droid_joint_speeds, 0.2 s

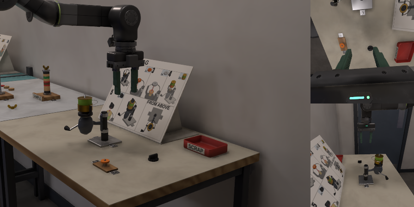R joints -15 53 40 0 87 -93, 727 108 217, 0 0 -100, 95 31 0, 52. Torso joints 488. Camera 364 -1087 469, 35 91 -23, 93 -36 1

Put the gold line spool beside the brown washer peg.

[-0.27, -0.31, 0.38, -0.01, -0.08, 0.27, 0.50, 0.000]
